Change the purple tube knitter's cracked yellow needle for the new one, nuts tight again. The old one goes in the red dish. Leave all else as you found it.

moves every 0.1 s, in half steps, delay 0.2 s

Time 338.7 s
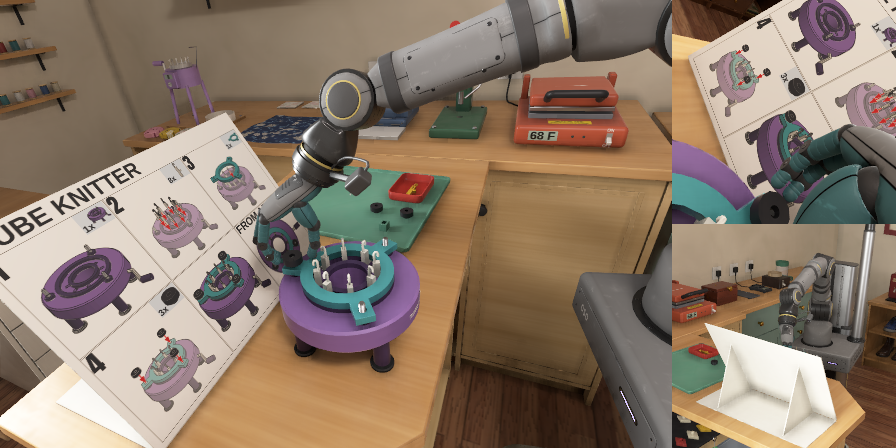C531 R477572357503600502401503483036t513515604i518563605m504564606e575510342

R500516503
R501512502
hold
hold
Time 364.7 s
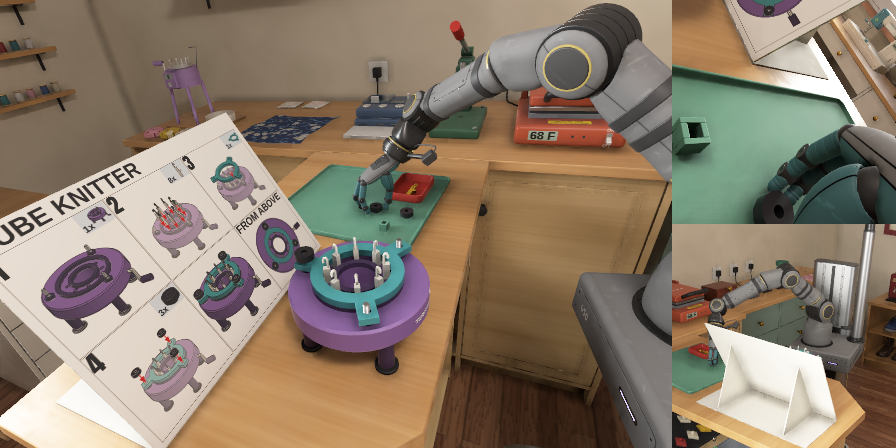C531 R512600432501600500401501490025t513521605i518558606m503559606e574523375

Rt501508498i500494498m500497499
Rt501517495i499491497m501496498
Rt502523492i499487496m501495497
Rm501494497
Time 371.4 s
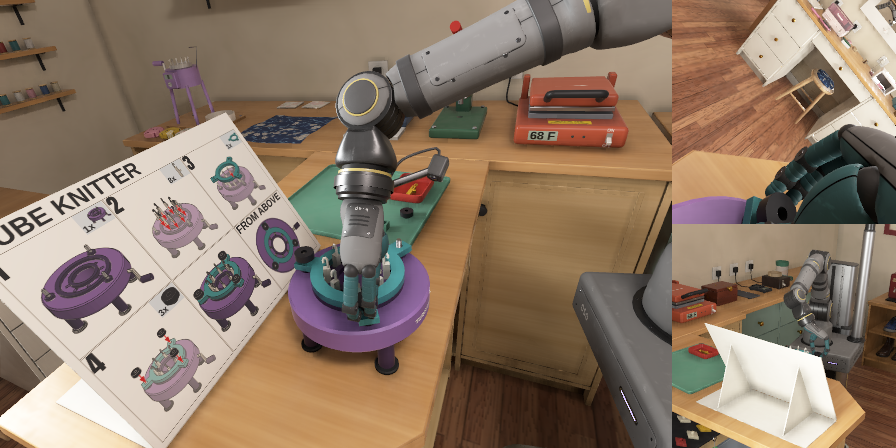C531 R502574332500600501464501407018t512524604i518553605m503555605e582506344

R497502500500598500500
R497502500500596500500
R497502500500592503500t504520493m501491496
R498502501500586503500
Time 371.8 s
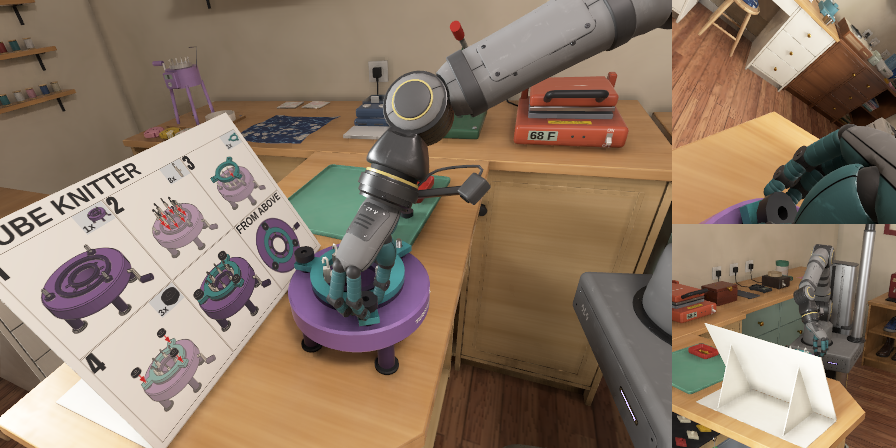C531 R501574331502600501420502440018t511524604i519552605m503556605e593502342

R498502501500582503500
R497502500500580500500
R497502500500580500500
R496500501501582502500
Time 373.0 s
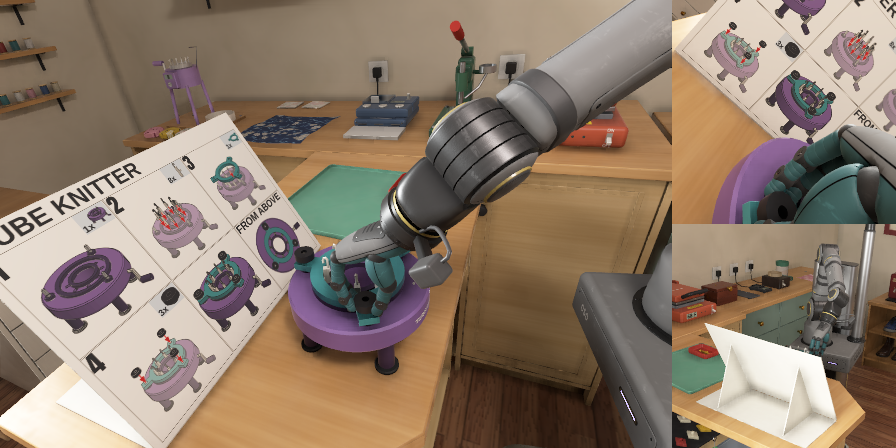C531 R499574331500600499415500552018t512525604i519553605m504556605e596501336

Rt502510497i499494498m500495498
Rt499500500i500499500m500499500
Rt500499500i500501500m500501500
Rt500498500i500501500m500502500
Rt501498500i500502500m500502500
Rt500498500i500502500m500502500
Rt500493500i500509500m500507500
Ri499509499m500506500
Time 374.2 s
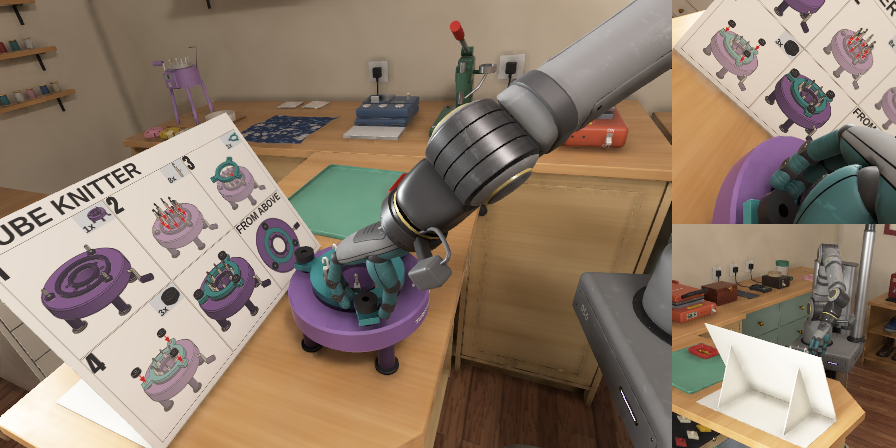C531 R500574331500600500415500553036t512516604i518564605m503565605e595501336

R501498504500482500500
R501498504500450500500
R503500503499422498500
R503498503500410500500
R500498503500410500500
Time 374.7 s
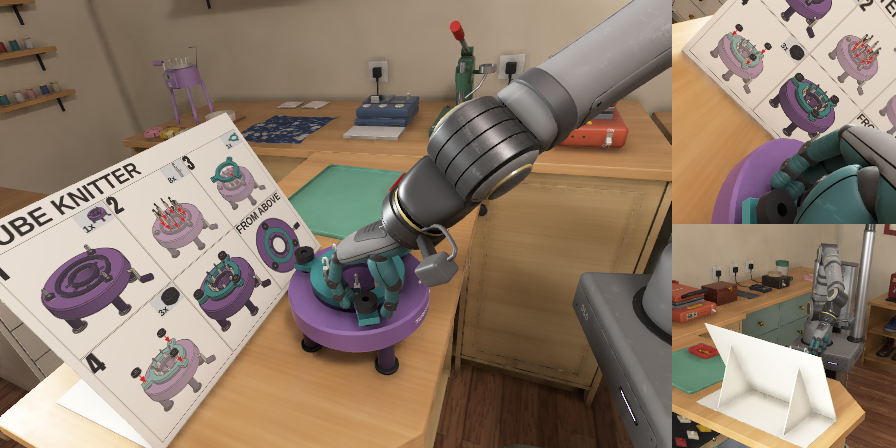C531 R500574331501600500410501545036t512515604i518564606m503564605e597501337

R498498504501410502500
R498498504500410503500
R498498504500402503500
R498496501498390501500
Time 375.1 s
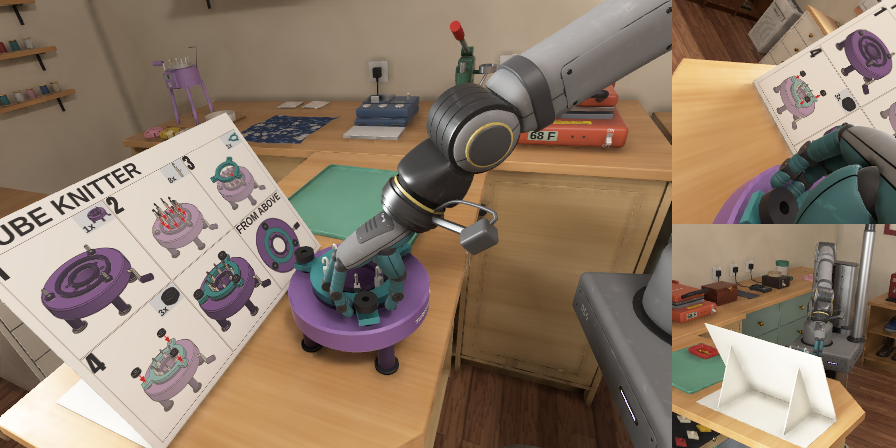C531 R501574331502600500400502496036t512515604i518564606m503564605e599500340

R497496500498380501500
R499496498497372503500
R500496500496370501500
R501496502497368500500
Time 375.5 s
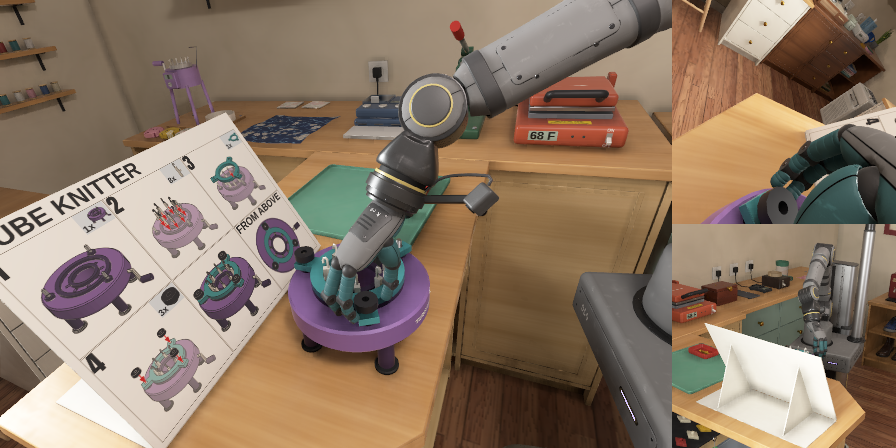C531 R501574331502600502418503442036t512515604i518564606m503564605e593501342

R500498503497394500500
R501500504497434500500
R503500503499470498500
hold
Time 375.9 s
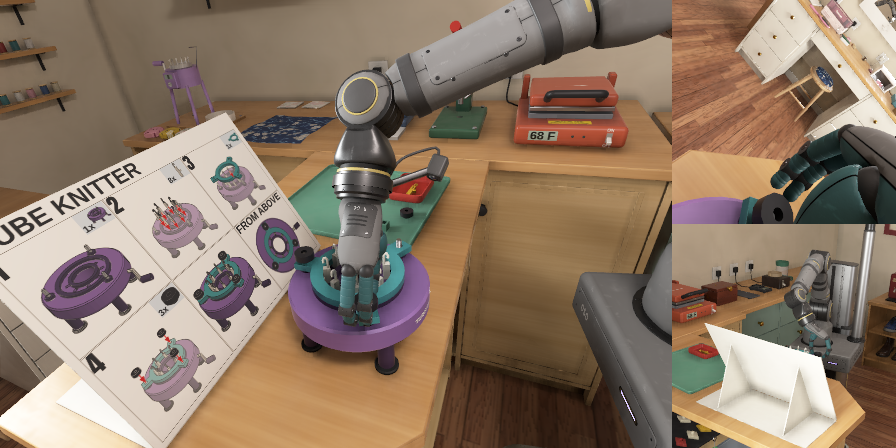C531 R501574331500600502475502403036t512515604i518564606m503564605e579507345

R501500502
hold
Rt500503500i500496500m500497500
Rt500505500i500494500m500495500
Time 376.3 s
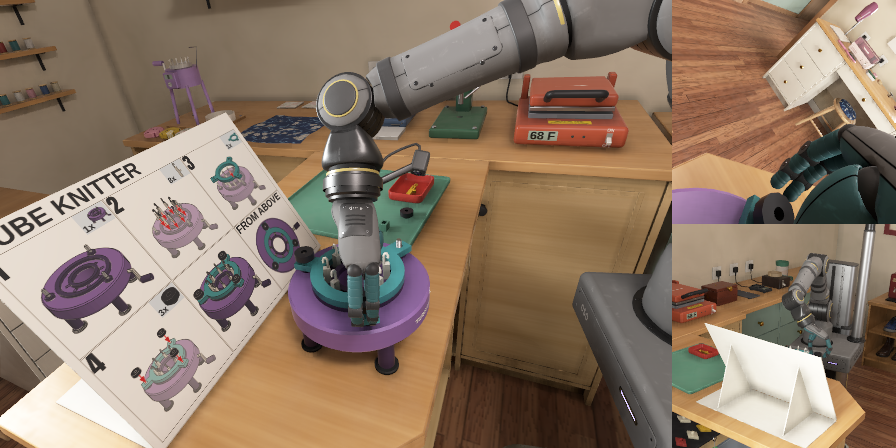C531 R501574332500600501488501401036t512515604i518564606m503564605e576509346

Rm500495500
Rt500504500i500494500m500495500
Rt500503500i500494500m500495500
Rt500504500i500494500m500495500
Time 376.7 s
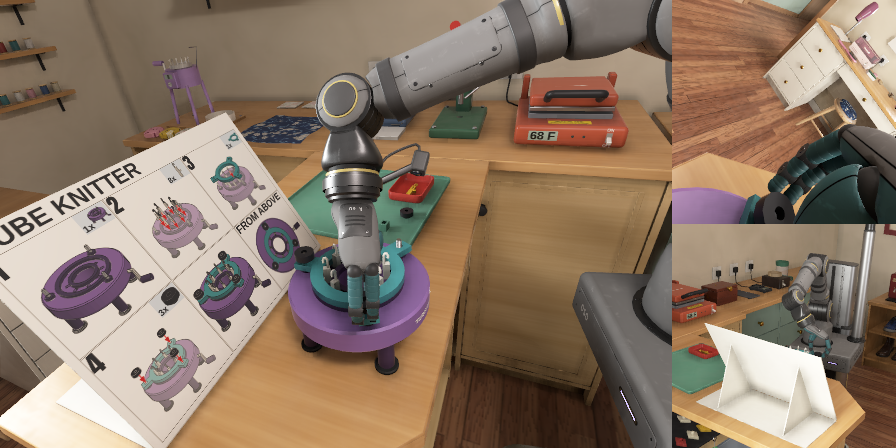C531 R501574332500600501488501401027t512519604i518558606m503559605e576509346

Rt501500500i500498500m500499500
Rt501508498i499494498m500498499
Rt502516496i499490496m500496498
Rt502521494i499487495m500494497
R498498501500508500500
R500498500500544500500i499486496m501493498
R499498498500584500500i499486495
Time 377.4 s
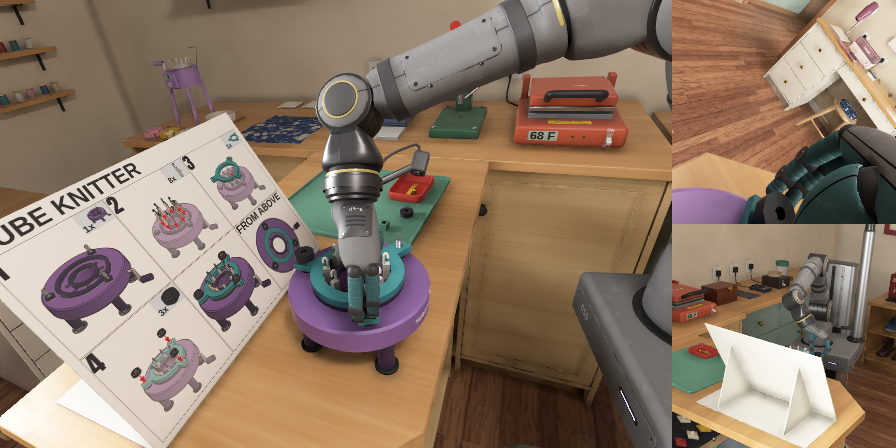C531 R501574332500600501488501401021t513522604i518554605m503556605e576509346

R499498498500612503500t501514496i500490497m500496499
R498500501500624503500
R497500503498624501500t501516495i500490497m500495498
R498500504500622500500t502519494i499488496m500494498
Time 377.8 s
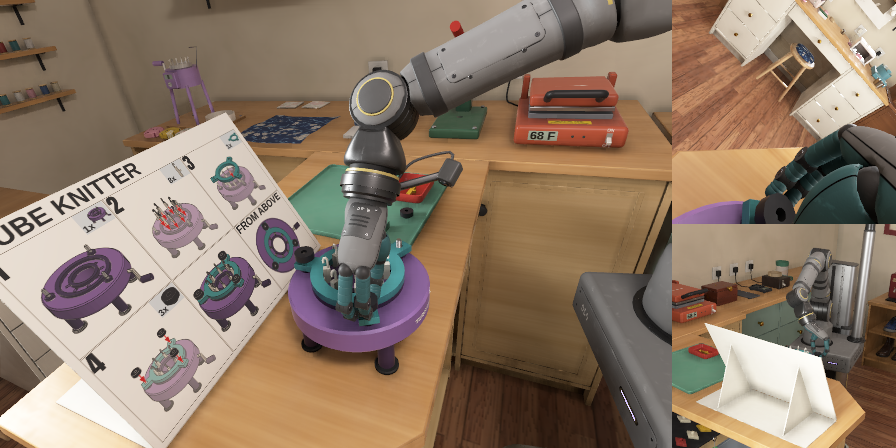C531 R501574331501600501446502416020t512522604i518553605m503555605e584505344

R498500504498610501500t503519494m501493498
R498500504500596503500i498487495m500492497
R498500507500586503500
R499500506501582502500
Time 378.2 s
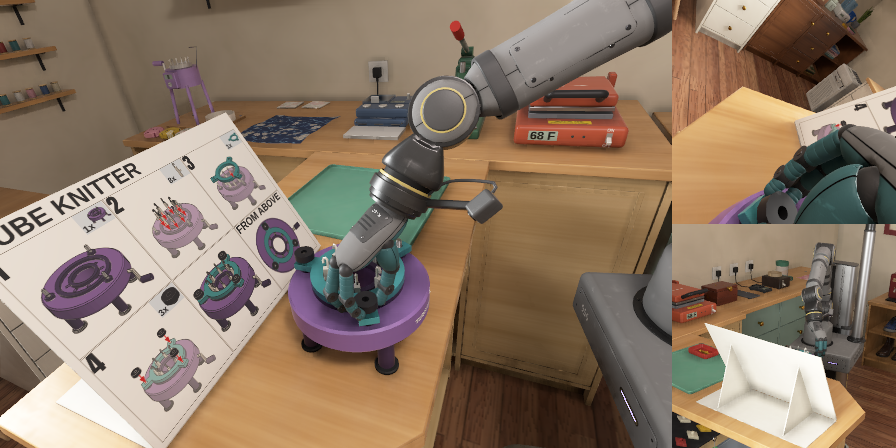C531 R501574331502600501406502467019t511524604i519553605m504557605e597501341

R499500506501582502500
R499500506501582502500
R498500507501582502500
R498500507501580502500
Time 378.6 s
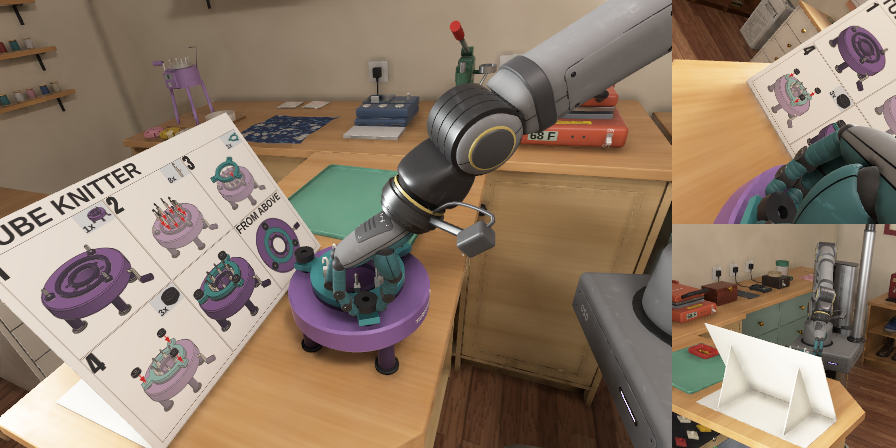C531 R500574331501600499401501512018t512524604i518554605m503556605e600500340

R499498506503560500500
hold
hold
R502500506
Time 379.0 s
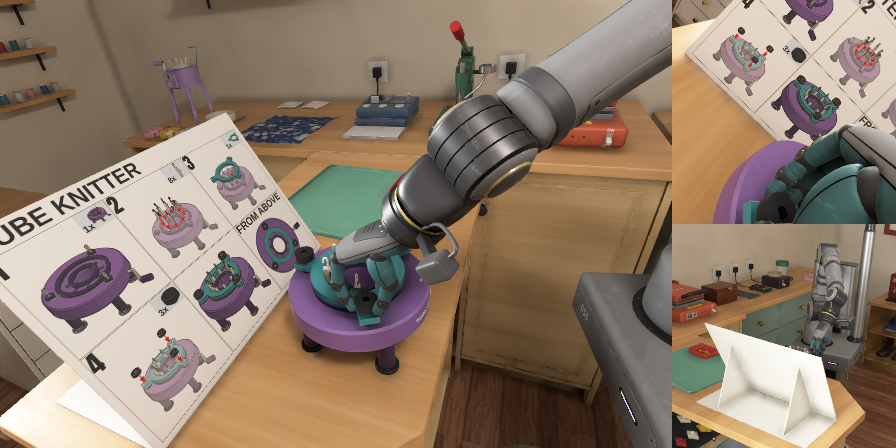C531 R499574331500600499413500549018t512524604i518554605m503556605e596501337

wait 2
Rt501509498i500492498m501495499
Rt500501500i500499500m500499500
Rt500499500i500501500m500501500
Rt500499500i499501500m500502500
Rt500498500i499502500
Rt500498500i500502500m500502500
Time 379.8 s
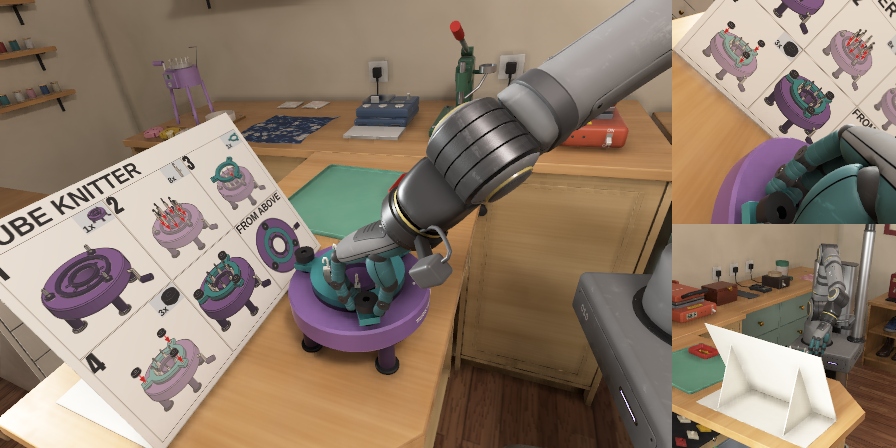C531 R500574331500600500415500552022t512522604i518555606m503558605e596501337

Rt500493500i500508500m500506500
Ri500509499m500505500
Ri500506499
Ri500501500
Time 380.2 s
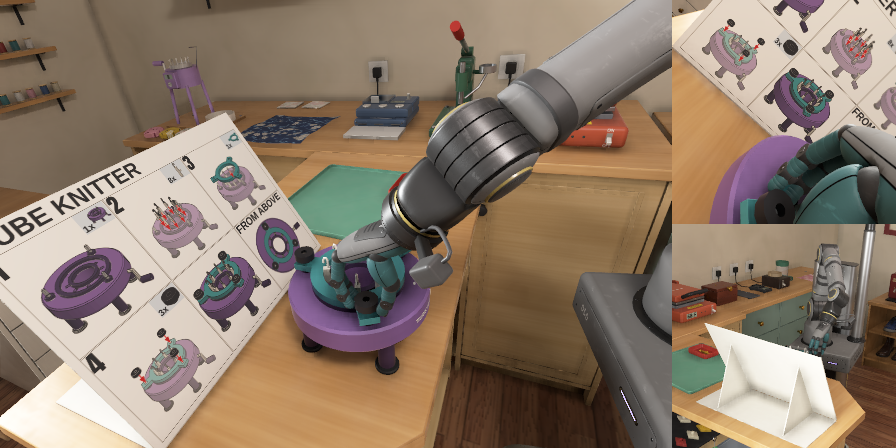C531 R500574331500600500415500552030t513518604i518561606m503562606e596501337

hold
hold
R500498503500486500500
R500500503500454500500
R501500502499426498500
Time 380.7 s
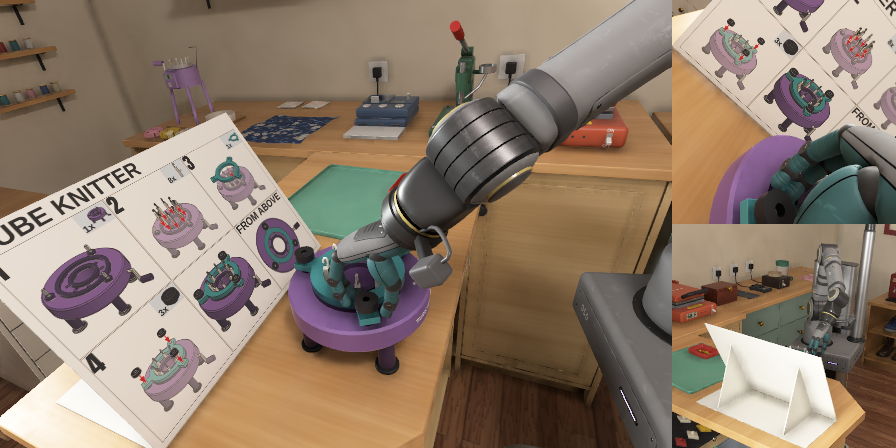C531 R500574331501600500415500552036t513515604i518564605m503564606e596501337

R500498500499410498500
R498498501498408501500
R498498504500410503500
R497498505500410503500
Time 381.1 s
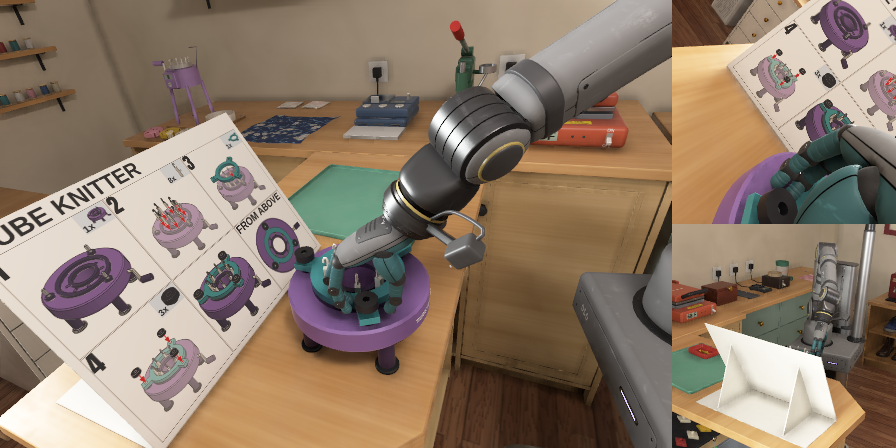C531 R500574331502600500401502516036t513515604i518563606m503564606e599500339

R498496504500404503500
R498496501498392501500
R499496498498380501500
R497496500497372503500e419526512
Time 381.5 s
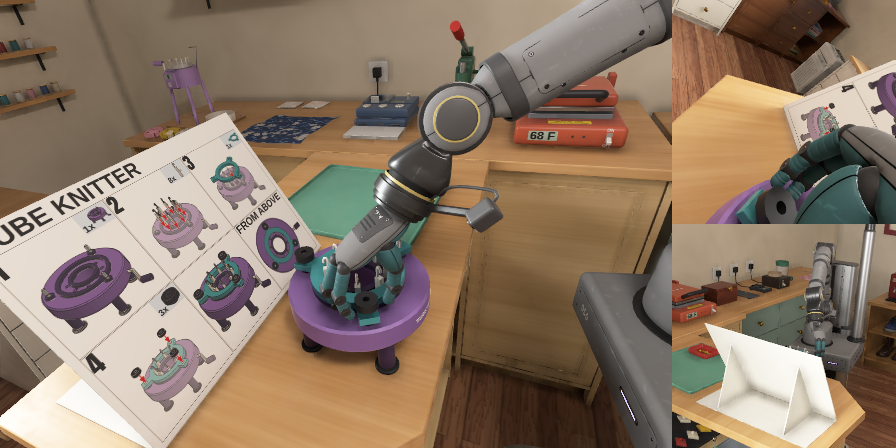C531 R501574332502600501406503465036t513515604i518563606m503564606e598500341

R498496501497370503500
R500498503497368500500
R503498503497390500500
R503500503499430498500
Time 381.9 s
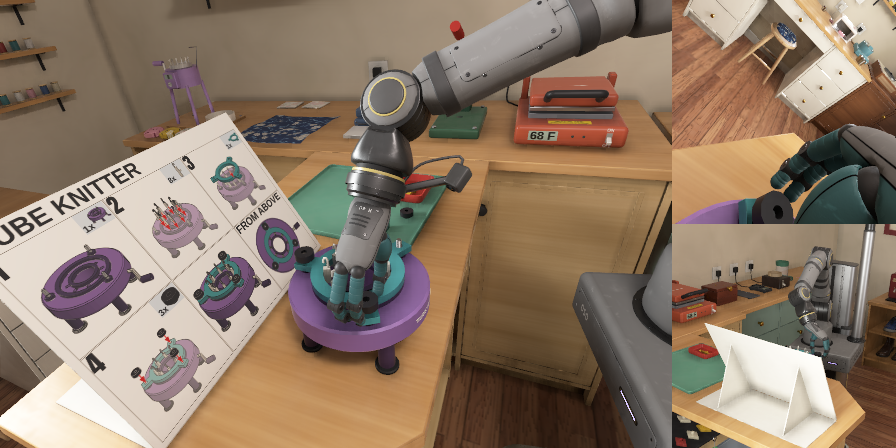C531 R501574331500600502450502413036t513515604i518563606m503564606e587504343

hold
hold
hold
hold
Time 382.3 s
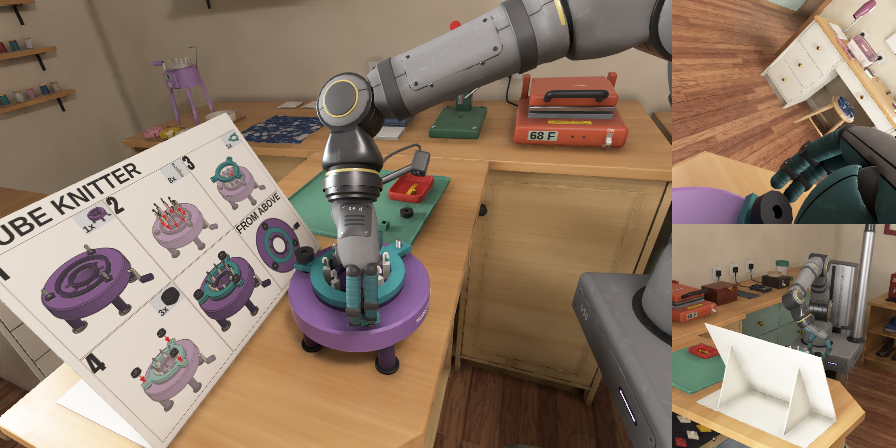C531 R501574332500600501488501401036t513515604i518563606m503564606e576509345

Rt500503501i500497500m500497500
Rt500505501i500494500m500494500
Rt500505500
Rt500506500i500494500m500494500
Rt500506500i500494500m500494500
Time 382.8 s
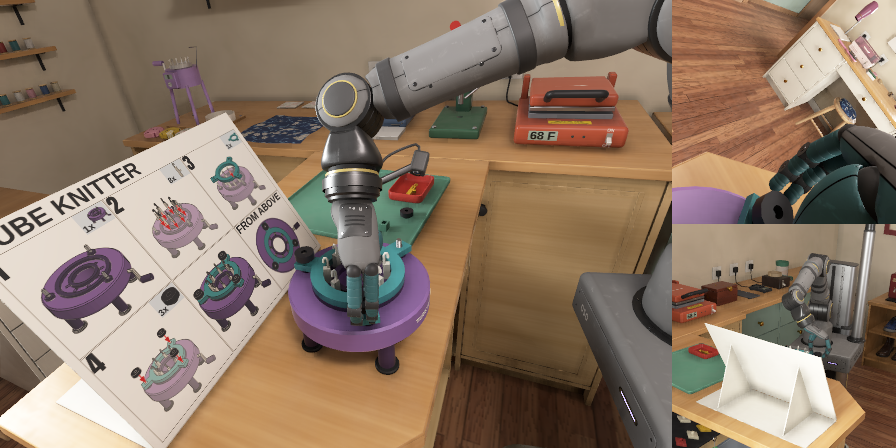C531 R501574332500600501488501401029t513518605i518560606m503560606e576509345

Rt500505500i500494500m500494500
R500500500500506500500t500503499i500497499m500498499
R498500501500540500500t501511497i499493498m501497498
R498500501500578500500t502519494i499489496m501495497
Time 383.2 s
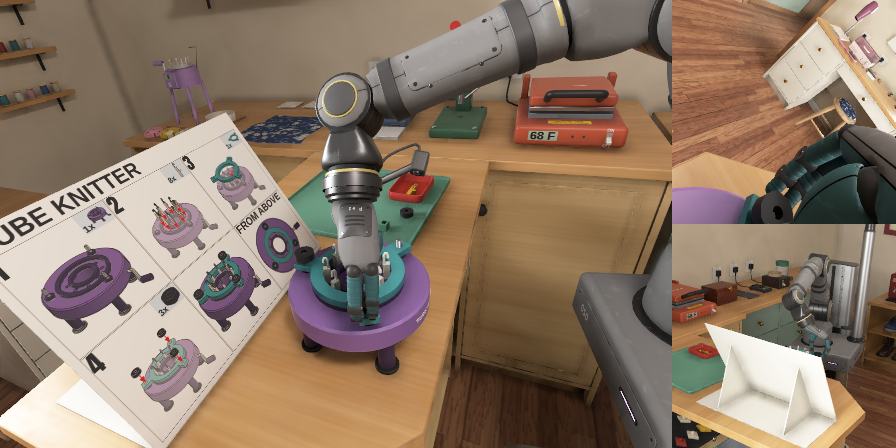C531 R501574332500600501488501401022t513521605i518555606m503555606e576509345

R500500500500610500500t502522493i499487496m501493498
R500498500498624501500i499486495m500492497
R498498501500626503500
R498498501500622503500
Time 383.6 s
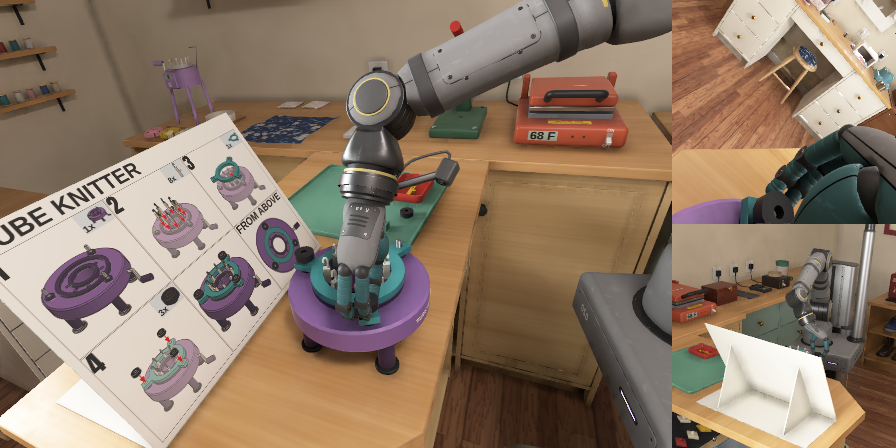C531 R501574331501600501448502415020t513522604i518554605m504555605e583505344

R500498503500610503500
R500498503500596503500
R500498503498586501500
R498498501498582501500
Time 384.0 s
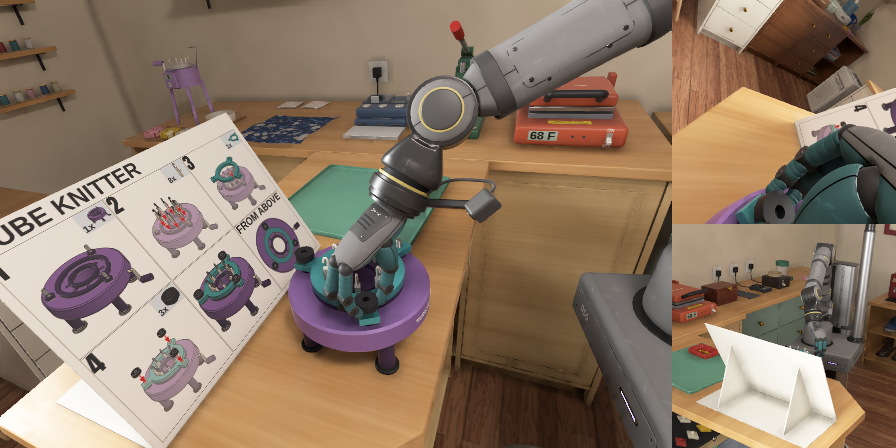C531 R501574331502600501406502466019t512523604i518554605m503556605e596501341

R498498501500580500500
R498498504501582502500
R498498504501582502500
R498498504503580503500
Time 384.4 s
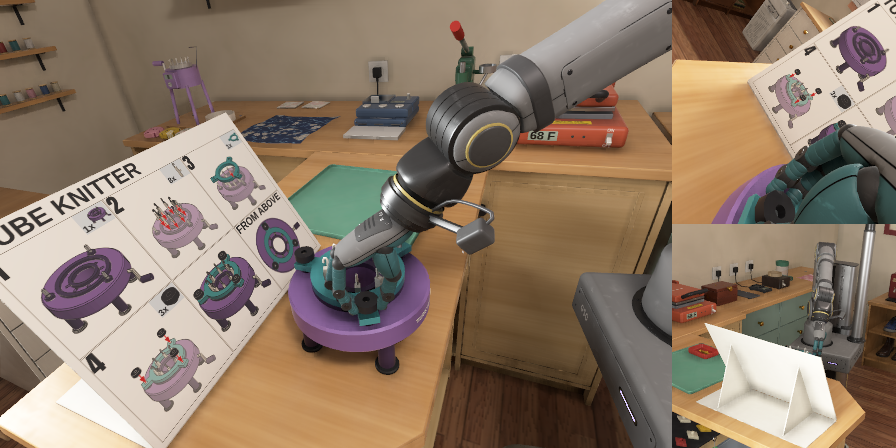C531 R500574331502600499401502511019t512524604i518554605m503556605e600500340

R499498506504562502500
hold
hold
Rt502518494i499487496
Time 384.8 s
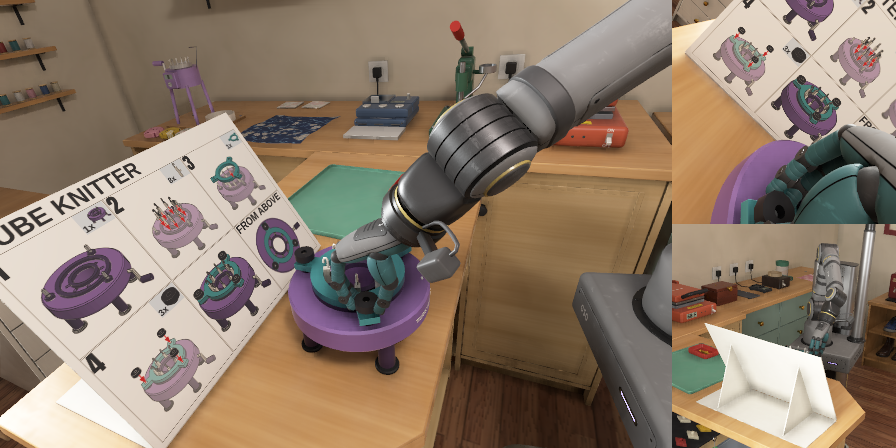C531 R500574331500600499413501549019t512524604i518554605m503556605e597501337

R501498504500502500500
Rt502519494
hold
Rt501512497i500492498m501495499
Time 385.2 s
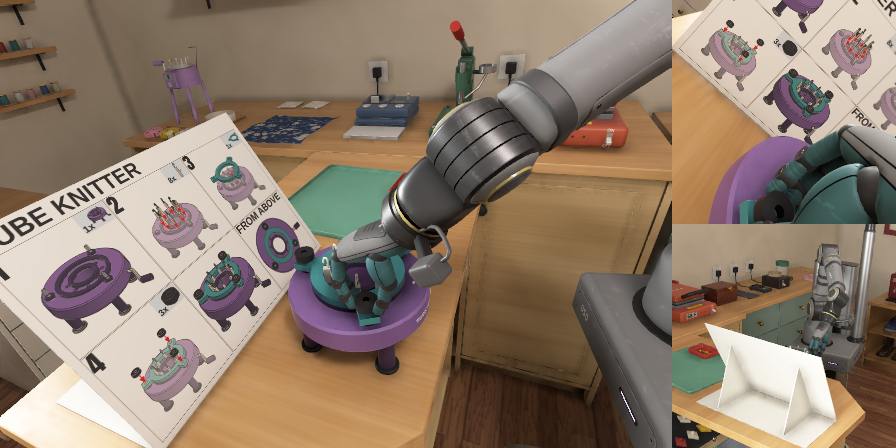C531 R500574331500600500415500553019t513523604i518554605m503556605e596501337

Rt500502500i500499500m500499500
Rt500499500i500501500m500501500
Rt500499500i499501500m500502500
Rt499498500i500502500
Rt499498500i500502500m500503500
Rt499493499i500508499m500506499
Ri499508499
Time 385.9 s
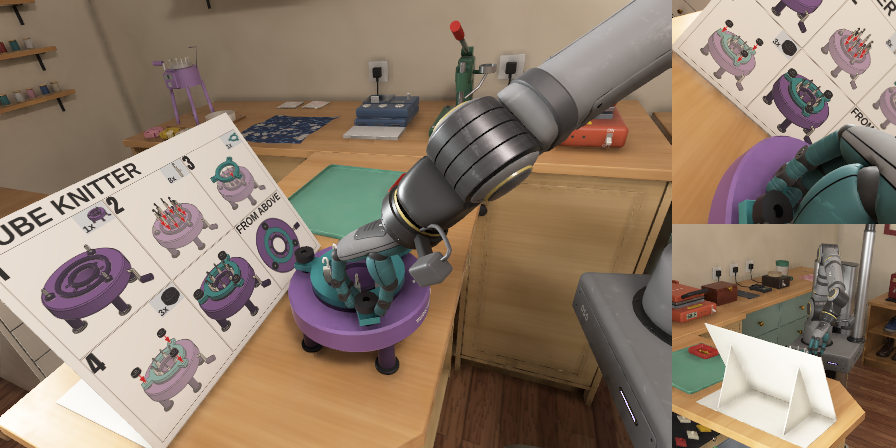C531 R500574332500600500415500553024t513521605i518557606m503558606e596501337

R500500500t500496500i500505500
Ri500501500
R500500500500488500500
R500500500499456498500
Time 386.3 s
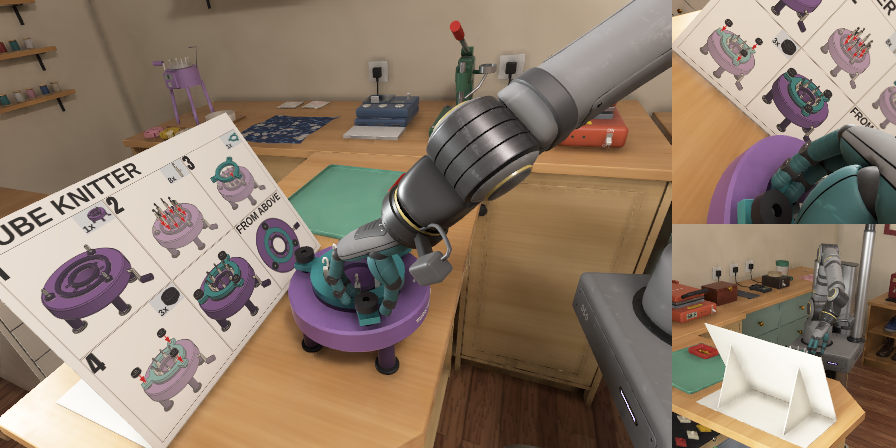C531 R500574332500600500415500553036t512515604i518564605m503563605e596501337

R500500500499426498500
R501500502499412498500
R500498503500408500500
R500498503501410502500
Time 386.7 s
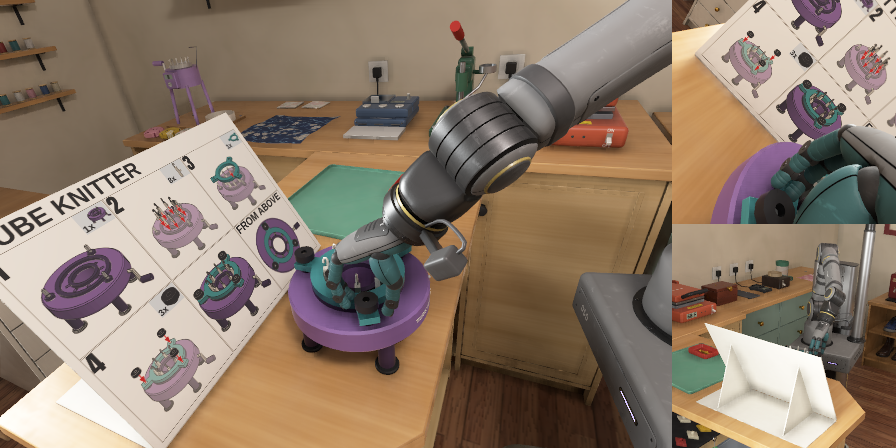C531 R500574331501600499407501536036t513515605i518564605m503564605e598501338

R498498504500410503500
R498498504500404503500
R497498503498394501500
R498496501498382501500
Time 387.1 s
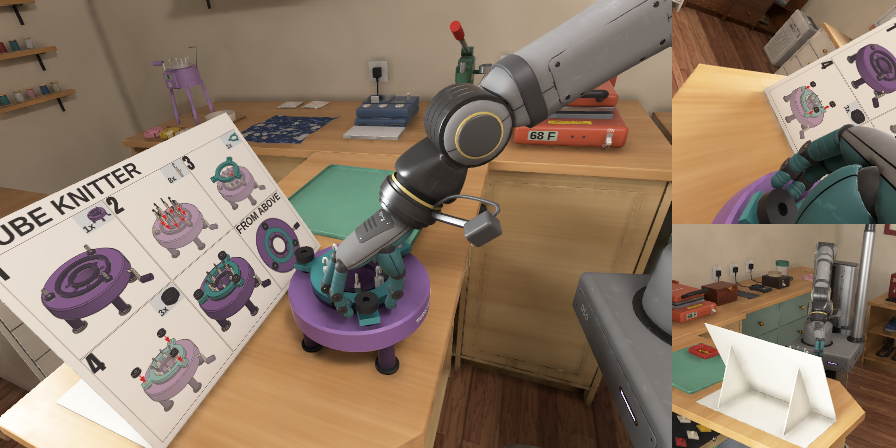C531 R501574331502600501401502486036t513515605i518564605m503564605e599500340

R497496500497374503500
R498496501497370503500
R498498501496368501500
R501500502497386500500
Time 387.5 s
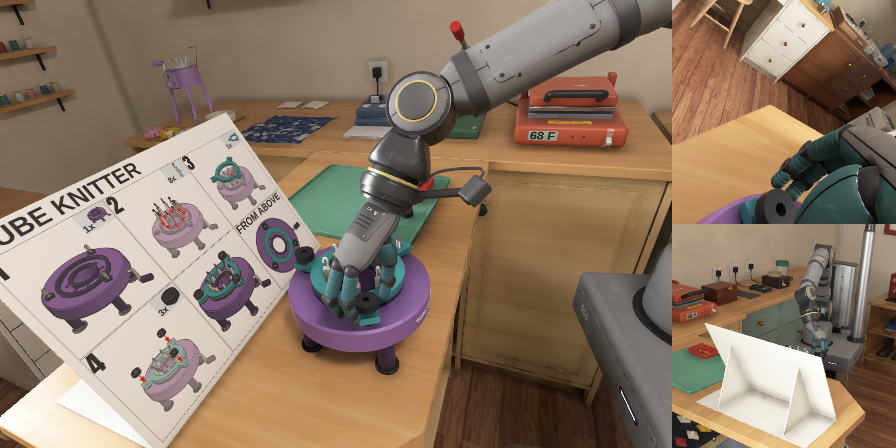C531 R501574332502600502427503431036t513515605i518564605m503564605e591502342

R503500503497426500500
R503500503
R501500502500488500500
hold
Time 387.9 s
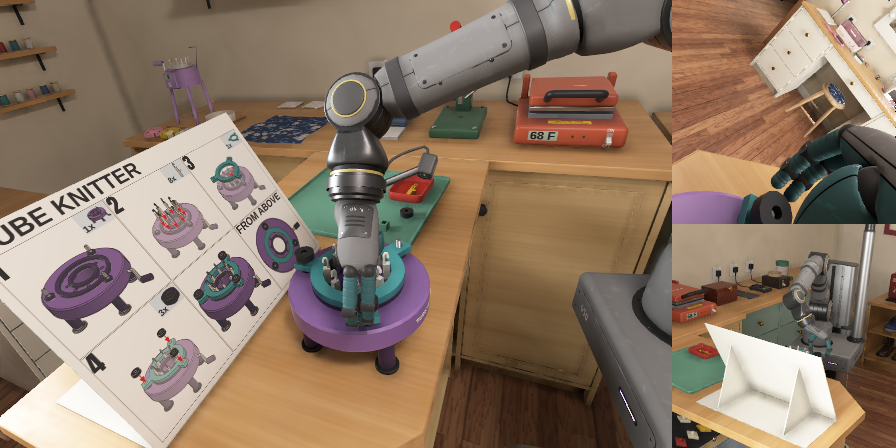C531 R501574332500600501483501401036t513515605i518564605m503564605e577508346

hold
Rt500503500i500498500m500498500
Rt500506500i500495500m500496500
Rm500496500
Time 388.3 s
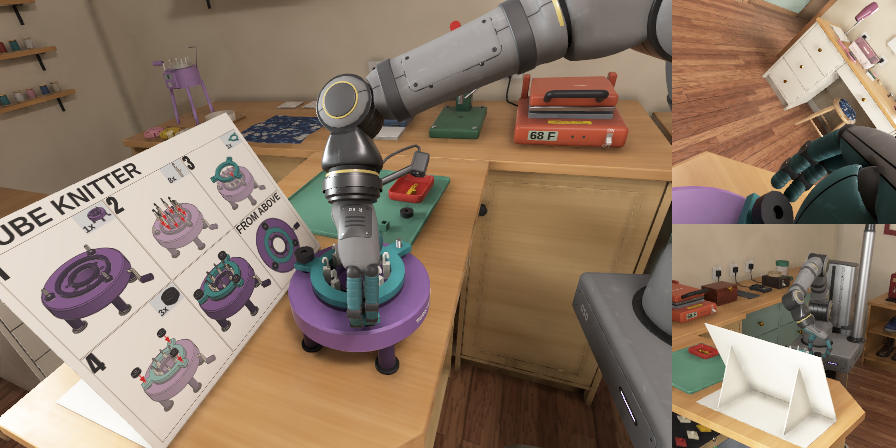C531 R501574332500600501488501401036t513515605i518564605m503564605e576509346

Rt500505500i500495500m500496500
Rt500499500i500495500m500496500
Rt500499500i500495500m500496500
Ri500495500m500496500
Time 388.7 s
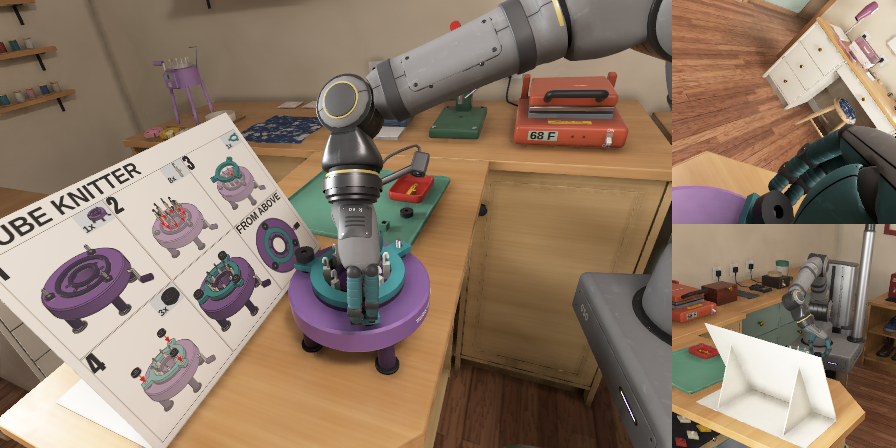C531 R501574332500600501488501401026t513520605i518558605m503559605e576509346

Ri500495500m500496500
R500500503500504500500i500501500m500496501
R500500503500536500500i500501500m500496501
R498500501500576500500t500505499i500496499m500500499
R500498500500608500500t501512498i499490498m500497498
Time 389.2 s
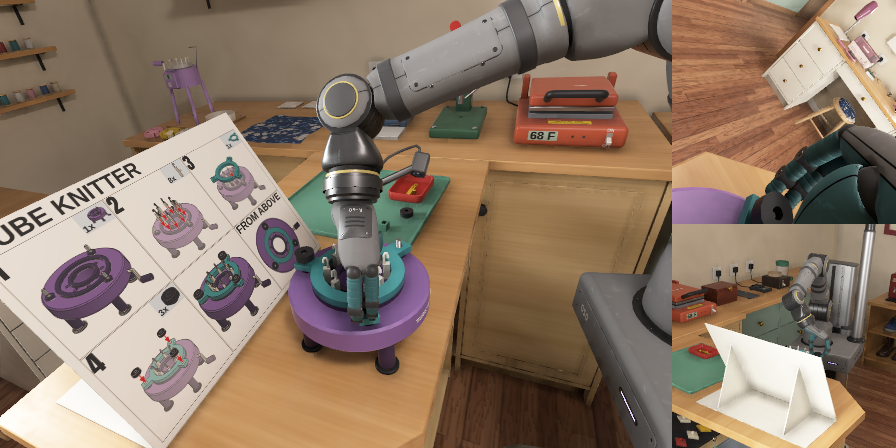C531 R501574332500600501487501401024t513518605i518555606m503554606e576509346

R500498500500622500500t502519495i499487496m501495497
R500498503498626501500t502521494i499486495m501493497
R500498503498622501500t503520494
R500498503500612503500t503520494i499486495m500492497
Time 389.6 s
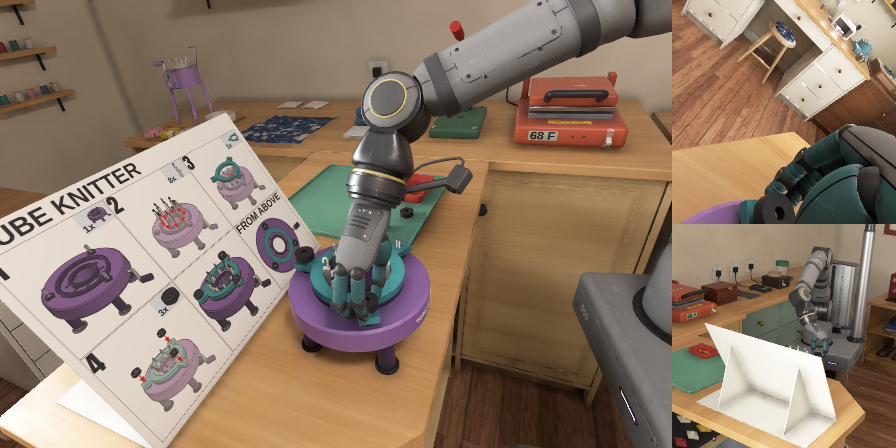C531 R501574331501600502435502424020t512521604i518553605m503554605e587504343

R500498503500598503500m500491497
R500496503500588503500i499485495
R500498503500582503500
R500498503501580502500
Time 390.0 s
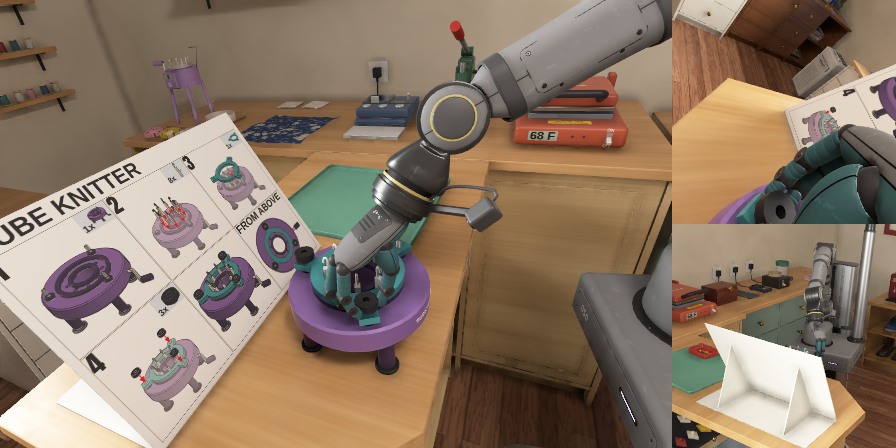C531 R500574331502600500403502476019t512523604i518553606m503555605e598501341

R500498503501580502500
R500498503501582502500
R500498503501582502500
R500498503501564502500
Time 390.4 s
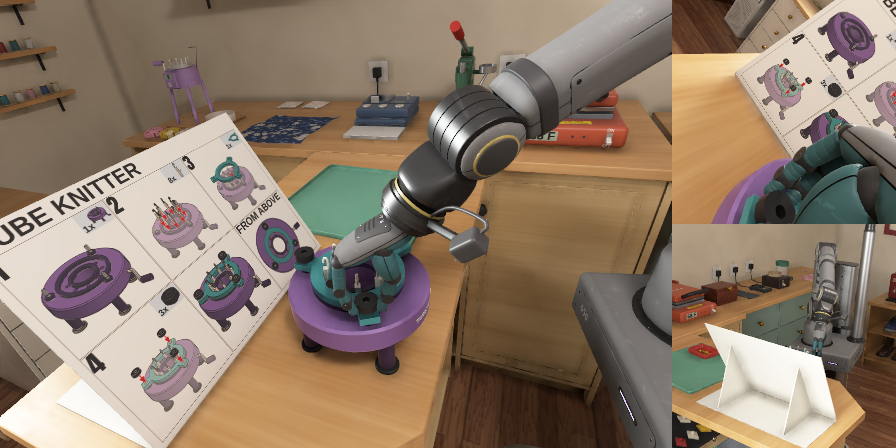C531 R500574331501600499402501521018t512523604i519553606m503555606e599500339

R500498503503540500500
hold
hold
hold
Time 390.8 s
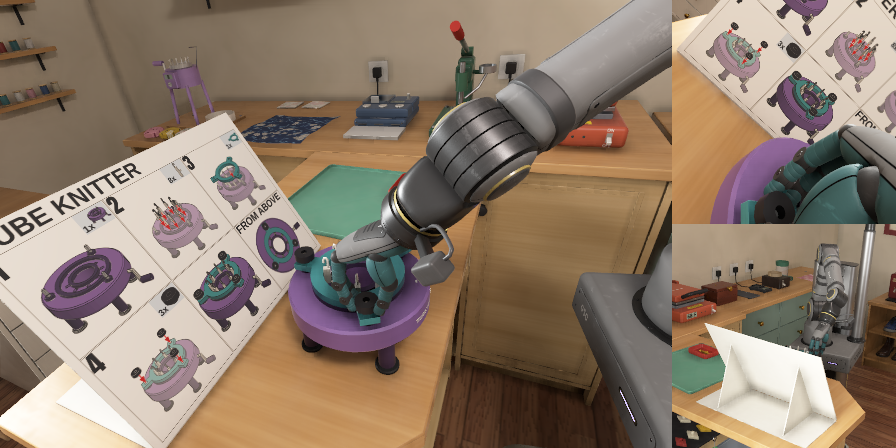C531 R499574331500600499414500552018t512523604i519553606m503555606e596501337

hold
Rt503512497i499490497m500494498
Rt501503499i500498499m500499499
Rt500499500i500501500m500501500
R501498502t500499500i500501500m500501500
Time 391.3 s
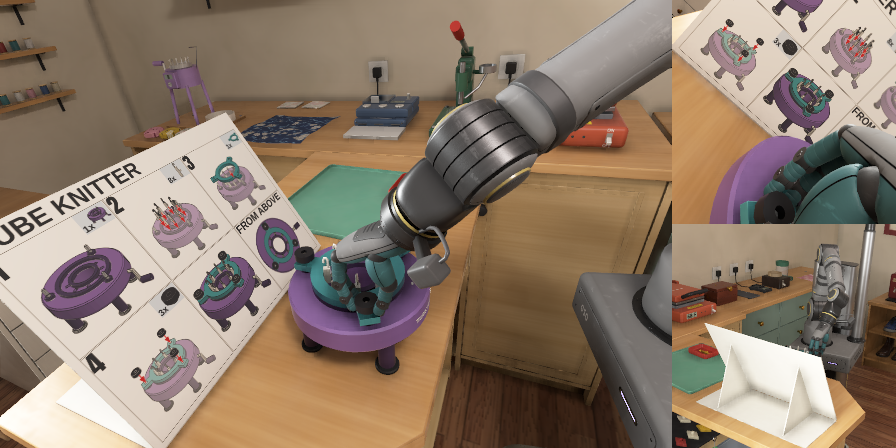C531 R499574331500600500415500553019t512522604i519553606m503555606e596501337

Rt500498500i500501500m500502500
Rt500498500i500502500m500502500
Rt500494500i500509499m500507499
Rt500494500i499511499
Rt501496500i499507499
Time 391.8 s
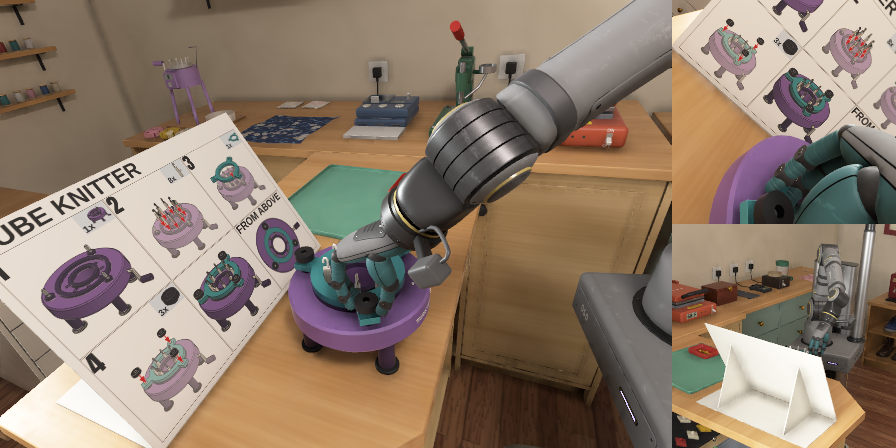C531 R500574331500600500415500553025t512520604i519556606m503558606e596501337

Ri499502500
R500500503500490500500
R501500502500460500500
R501500502499430498500i500499500
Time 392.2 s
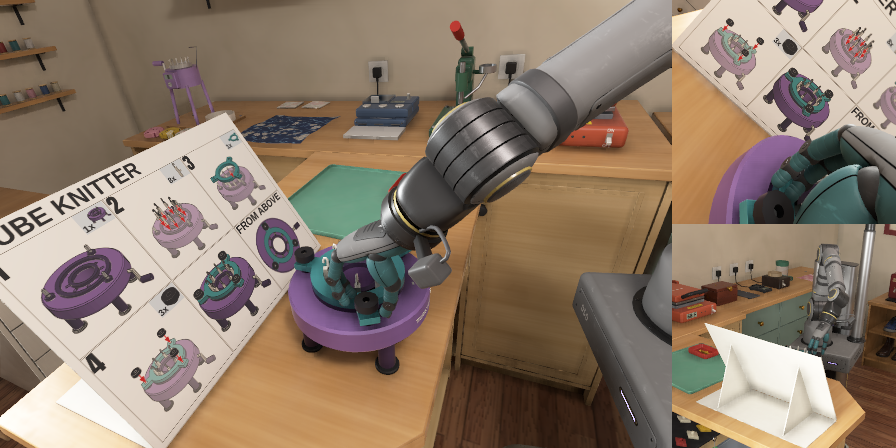C531 R500574331500600500415500553037t513515604i518565605m503564605e596501337

R501498502499412498500
R500498503500408500500
R498496504500410503500
R498498504500410503500
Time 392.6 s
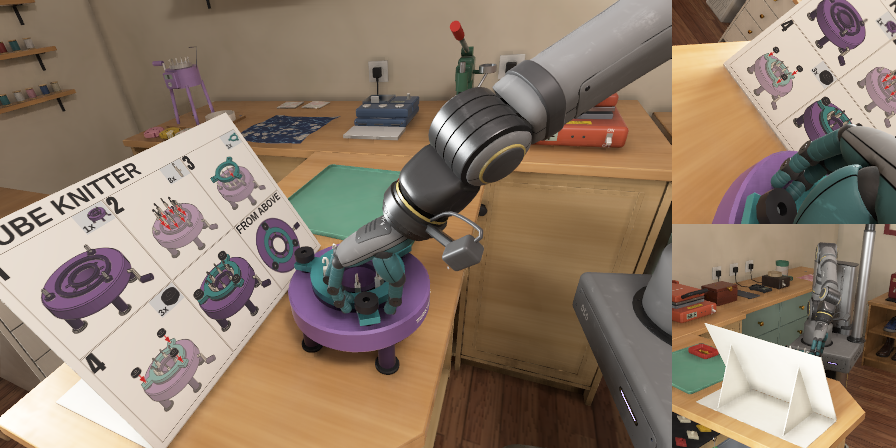C531 R500574331502600500402502519037t513515604i518564605m503564605e598500339

R498496504498406501500
R497496503498394501500
R497496500498382501500
R497496500497374503500
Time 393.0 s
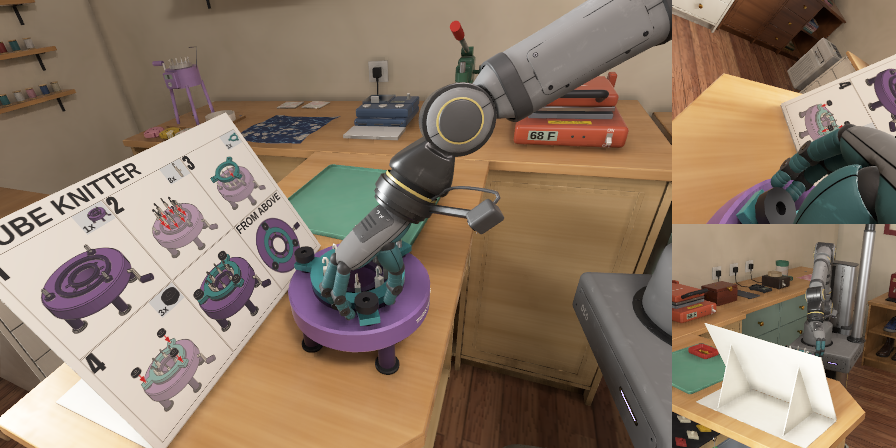C531 R501574332502600501405503468036t513515604i518564605m503564605e598500341

R498498501497370503500e409532512
R500498503496368501500
R501500502497384500500
R501500502499422498500
